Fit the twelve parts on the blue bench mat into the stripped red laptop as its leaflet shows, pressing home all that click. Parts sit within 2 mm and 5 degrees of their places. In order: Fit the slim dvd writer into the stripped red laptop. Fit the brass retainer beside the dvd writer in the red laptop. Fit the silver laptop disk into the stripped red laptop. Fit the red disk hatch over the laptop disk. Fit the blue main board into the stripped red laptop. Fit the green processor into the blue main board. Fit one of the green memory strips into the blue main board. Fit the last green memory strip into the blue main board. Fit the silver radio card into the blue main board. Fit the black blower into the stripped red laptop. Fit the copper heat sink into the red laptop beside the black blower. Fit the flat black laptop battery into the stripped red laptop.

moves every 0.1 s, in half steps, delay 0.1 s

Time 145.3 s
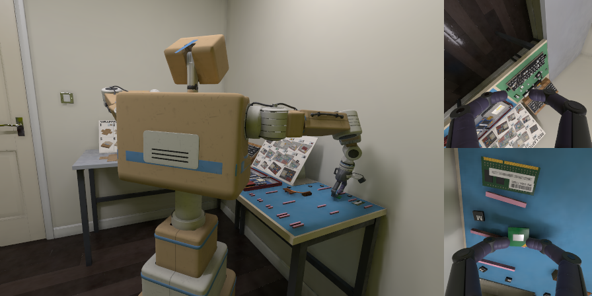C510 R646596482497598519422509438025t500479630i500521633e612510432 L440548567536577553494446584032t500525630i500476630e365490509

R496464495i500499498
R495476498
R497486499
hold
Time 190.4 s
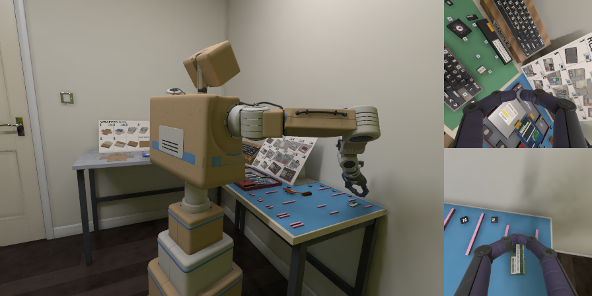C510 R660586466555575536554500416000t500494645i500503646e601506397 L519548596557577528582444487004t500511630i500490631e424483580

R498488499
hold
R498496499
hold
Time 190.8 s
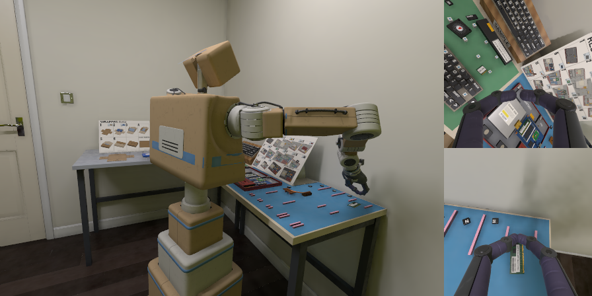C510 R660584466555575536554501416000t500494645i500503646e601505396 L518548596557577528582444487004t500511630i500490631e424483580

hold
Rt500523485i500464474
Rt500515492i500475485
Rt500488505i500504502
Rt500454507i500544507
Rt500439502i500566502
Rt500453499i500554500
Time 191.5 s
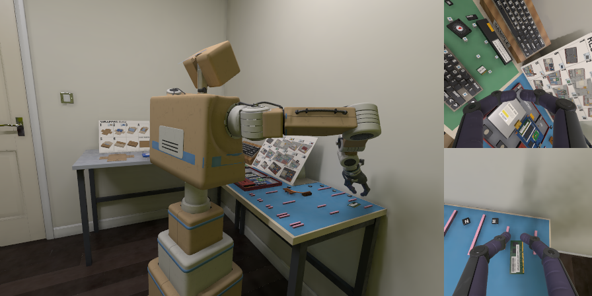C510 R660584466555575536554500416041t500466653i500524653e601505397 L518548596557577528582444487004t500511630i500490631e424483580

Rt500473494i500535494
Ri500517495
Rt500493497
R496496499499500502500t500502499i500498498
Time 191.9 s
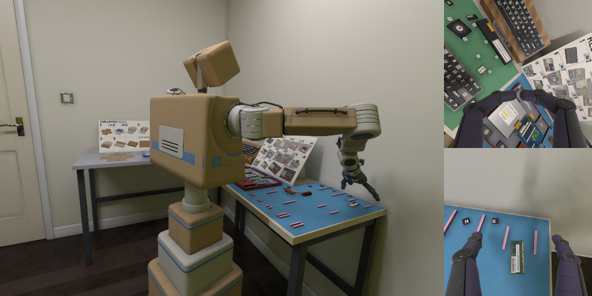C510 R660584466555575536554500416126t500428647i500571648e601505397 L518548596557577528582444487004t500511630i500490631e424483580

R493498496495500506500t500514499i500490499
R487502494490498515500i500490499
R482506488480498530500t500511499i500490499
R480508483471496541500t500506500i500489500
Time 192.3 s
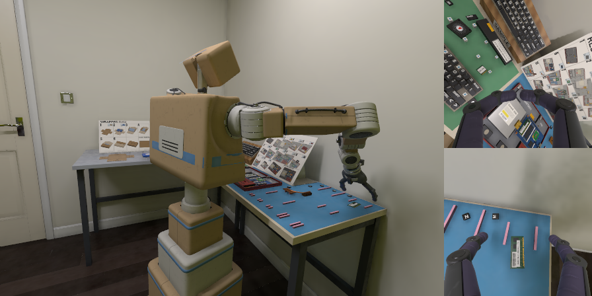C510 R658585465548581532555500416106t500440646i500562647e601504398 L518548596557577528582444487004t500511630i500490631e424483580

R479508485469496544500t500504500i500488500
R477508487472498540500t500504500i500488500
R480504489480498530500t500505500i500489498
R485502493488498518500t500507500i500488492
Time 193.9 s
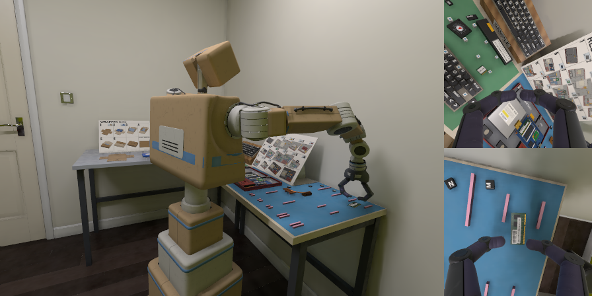C510 R653590461515598511557501418034t500471632i500521629e600504422 L518548596557577528582444487004t500511630i500490631e424483580

hold
hold
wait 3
R495498496
hold
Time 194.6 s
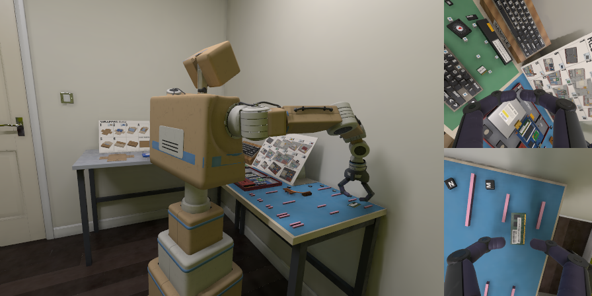C510 R653590461515598511557501418038t500472630i500526630e600504422 L518548596557577528582444487004t500511630i500490631e424483580

hold
hold
R498504499
R500512497
R500522497
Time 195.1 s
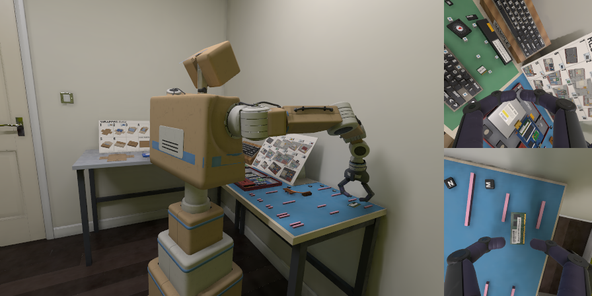C510 R653591461515598511557501418038t500472630i500526630e600504422 L518548596557577528582444487004t500511630i500490631e424483580

R498526499
R496524499
R496516499
R496510499
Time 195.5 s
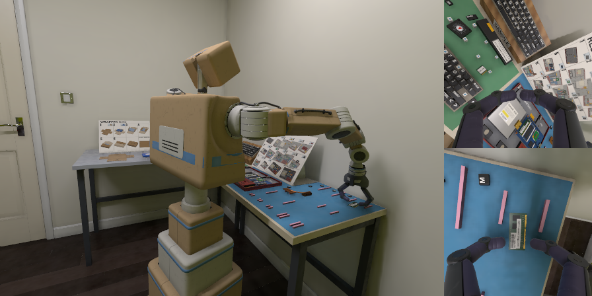C510 R653596461515598511557501418038t500472630i500526630e600508424 L518548596557577528582444487004t500511630i500490631e424483580

R497506497
hold
hold
hold
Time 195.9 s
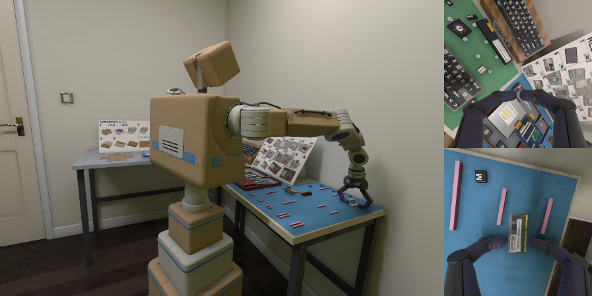C510 R653598461515598511557501418038t500472630i500526630e600509424 L518548596557577528582444487004t500511630i500490631e424483580

Rt500506500i500495500
hold
Ri500495500
Rt500502500i500495500
Ri500496500
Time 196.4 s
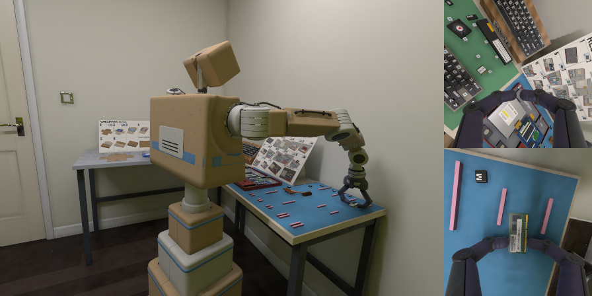C510 R653598461515598511557501418027t500478630i500522630e600509424 L518548596557577528582444487004t500511630i500490631e424483580

Rt500497500i500499500
Rt500500499i500497499
Rt500503499i500494498
Rt500504499i500494498
R497500497t500504499i500494498
R497500497
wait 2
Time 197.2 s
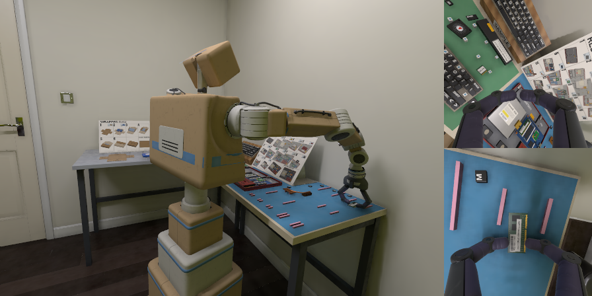C510 R653598461515598511557501418024t500478630i500518630e600509424 L518548596557577528582444487004t500511630i500490631e424483580

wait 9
R497486497
R497472495
R487454487500502500500
R473442473500506500500
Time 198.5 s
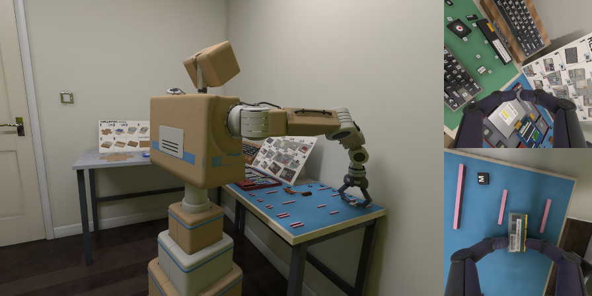C510 R653596461515598511557501418024t500478630i500518630e600508423 L519548596557577528582444487004t500511630i500490631e424483580

R449450442499510502500
R427468416500512503500
R417478408502512504500
R420488415501512506500
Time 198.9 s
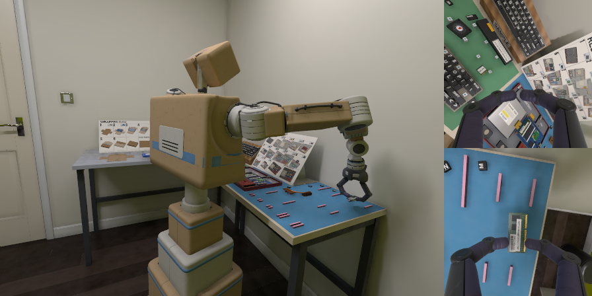C510 R643586450516598510552501414024t500478630i500518630e601499403 L518548596557577528582444487004t500511630i500490631e424483580

R434494432499510504500
R450498448499508504500
R465500463
R478500479
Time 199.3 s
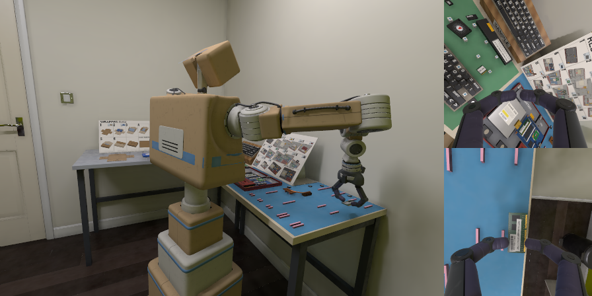C510 R629585435515598510545502411024t500478630i500518630e597500383 L518548596557577528582444487004t500511630i500490631e424483580

R489498491499502502500
hold
R498498499
hold
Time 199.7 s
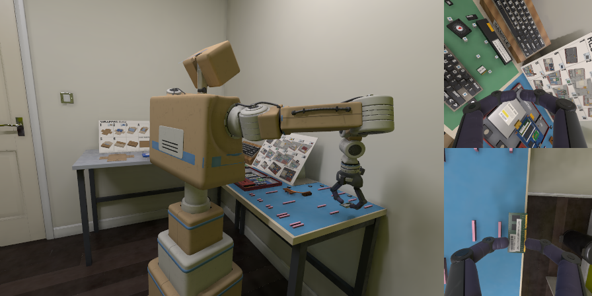C510 R627585432514599509544502410024t500478630i500518630e596500380 L519548596557577528582444487004t500511630i500490631e425483580

hold
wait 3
R499496502
hold
R498498499
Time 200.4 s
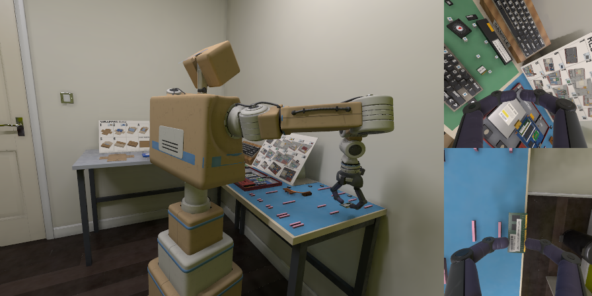C510 R627585432514599509544502410024t500478630i500518630e596500381 L519548596557577528582444487004t500511630i500490631e424483580

hold
B500502500
B500507500
B501515500
B501524500
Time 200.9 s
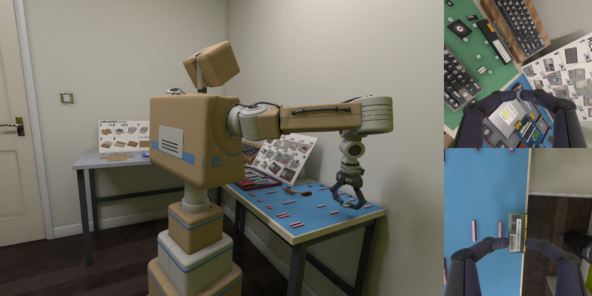C510 R626586433514599509544502410024t500478630i500518630e595500381 L518548597557577528582445487004t500511630i500490631e424483581

B501531500
B502538500
B502545500
B502552500
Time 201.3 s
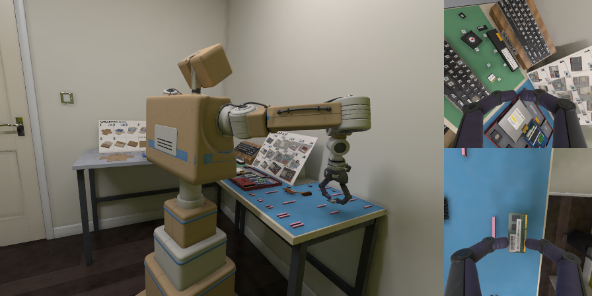C510 R618585443514599509544502410024t500478630i500518630e587500392 L509548607557577528582445487004t500511630i500490631e415483591

B503557500
B503561500
B503565500
B503567500
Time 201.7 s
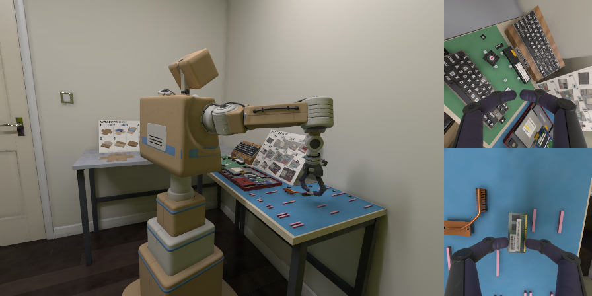C510 R603585462514599509544502410024t500478630i500518630e572500411 L494548626557577528582445487004t500511630i500490631e400483610

B503571500
B503572500
B503570500
B503571500
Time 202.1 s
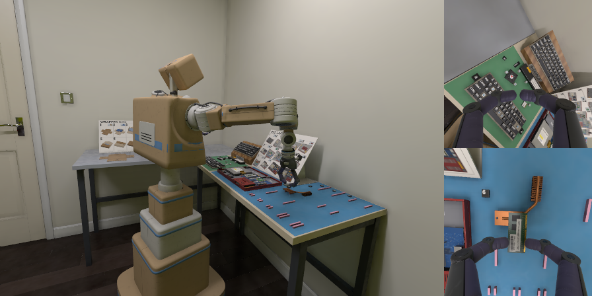C510 R584585486514599509544502410024t500478630i500518630e553500434 L475548650557577528582444487004t500511630i500490631e382483633

B503568500
B503564500
B503561500
B503557500
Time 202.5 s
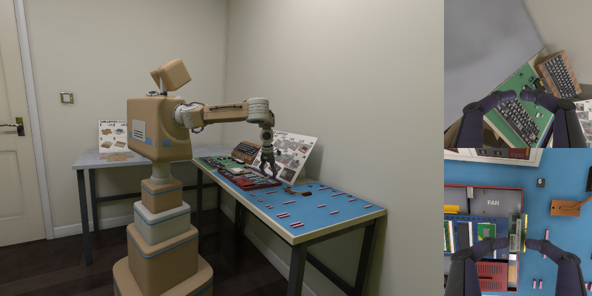C510 R565585509514599509544502410024t500478630i500518630e535500457 L457548673557577528582444487004t500511630i500490631e363483656

B502550500
B502545500
B502538500
B501531500
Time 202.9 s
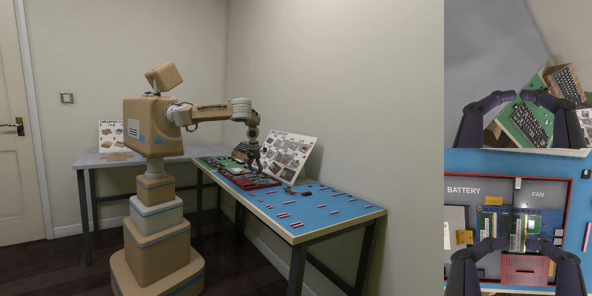C510 R551585526514599509544502410024t500478630i500518630e521500475 L443548690557577528582444487004t500511630i500490631e349483674

B501522500
B501515500
hold
hold
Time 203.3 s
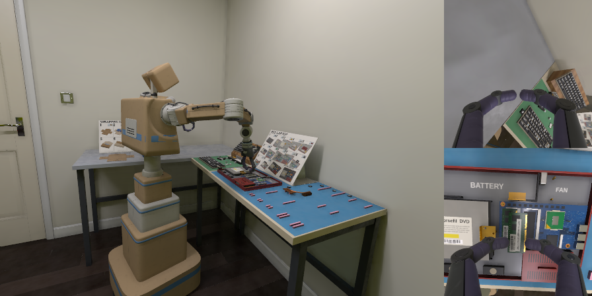C510 R545585535514599509544502410024t500478630i500518630e514500483 L436548699557577528582444487004t500511630i500490631e343483682

R500498497
Rt500505498
hold
hold
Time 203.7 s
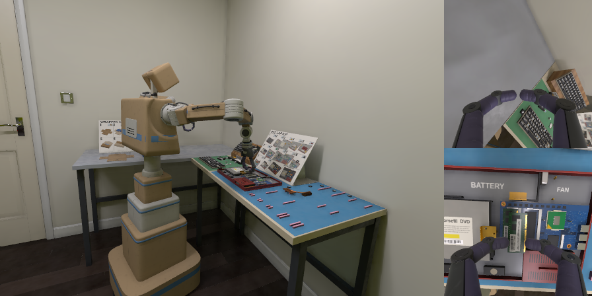C510 R545585535514599509544502410024t500478630i500518630e514500483 L437548698557577528582445487004t500511630i500490631e342483682

hold
hold
R501498496
R506498489
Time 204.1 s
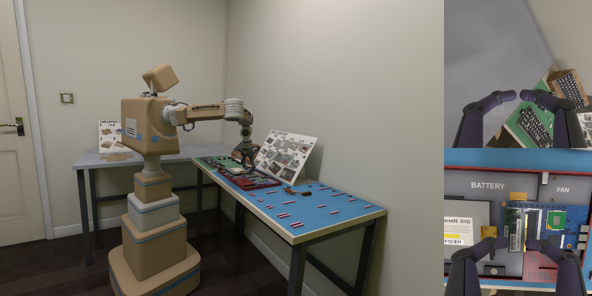C510 R545585535514599509544502410024t500478630i500519631e514500483 L437548699557577528582444487004t500511630i500490631e343483682

R511500483500502500500
R515500479
R511500483
R508498491
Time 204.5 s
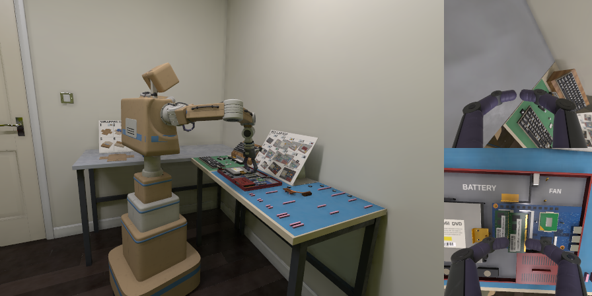C510 R548586531514599509543502410024t500478630i500519631e514501482 L437548698557577528582444487004t500511630i500490631e343483682

R501502496
R497508500
R497510500
R497508500
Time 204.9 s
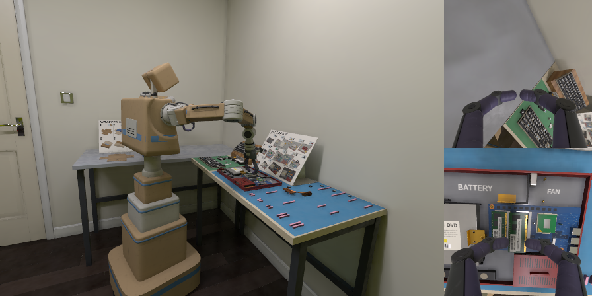C510 R548587531514599509543502410024t500478630i500519631e514502481 L437548699557577528582444487004t500511630i500490631e343483682

R498504499
R498502499
R498502499
R498502499
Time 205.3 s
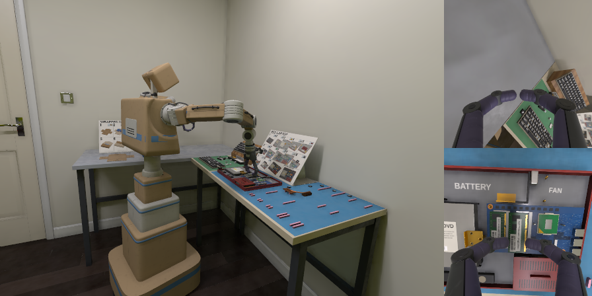C510 R548589531514599509543502410024t500478630i500519631e514502482 L437548699557577528582444487004t500511630i500490631e343483682

hold
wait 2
R497498497
R498502496498502499500
R499506494497502497500
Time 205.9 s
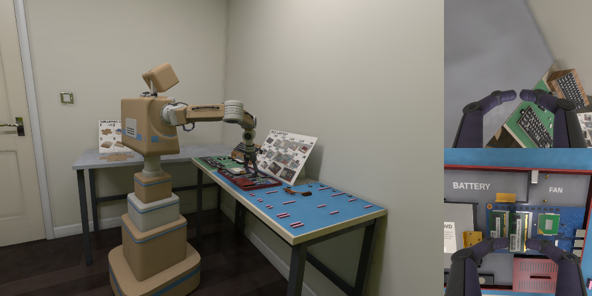C510 R548590530514599509543502410024t500478630i500519631e514502482 L437548699557577528582444487004t500511630i500490631e343483682

R499508494497500497500
R498506496
R498506499
R500504500
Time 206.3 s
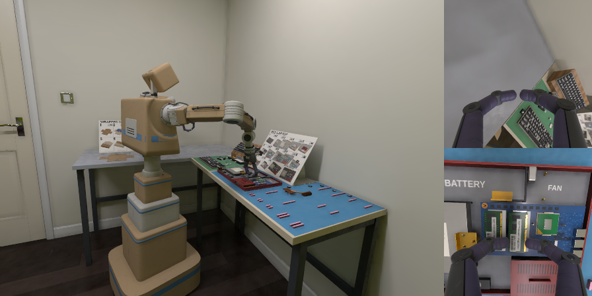C510 R549592529515599507543500410024t500478630i500519631e514503482 L437548699557577528582445487004t500511630i500490631e343483682

R500502500
R498502499
R498502499
R498496499
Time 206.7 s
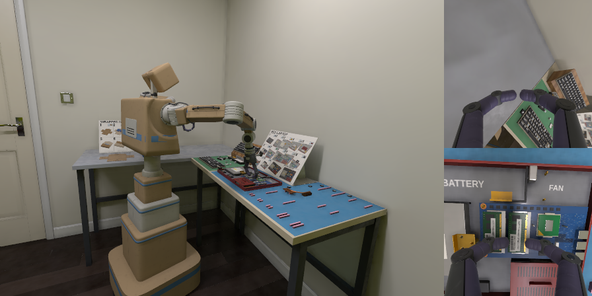C510 R549593530515599507543500410024t500478630i500518630e514504482 L437548699557577528582444487004t500511630i500490631e343483682

R497496500
hold
hold
hold
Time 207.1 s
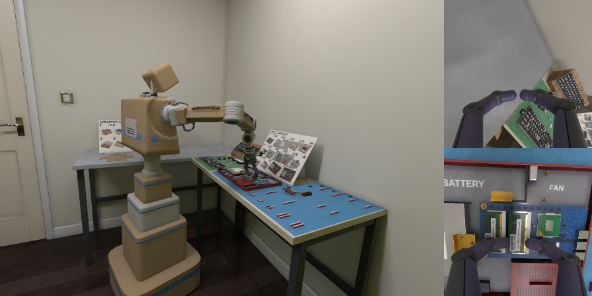C510 R549593530515599507543500410024t500478630i500518630e514504483 L437548699557577528582445487004t500511630i500490631e343483682

hold
Rt500504498i500495498
Rt500501499i500498499
R500496500t500499500i500501500
Rt500497500i500503500
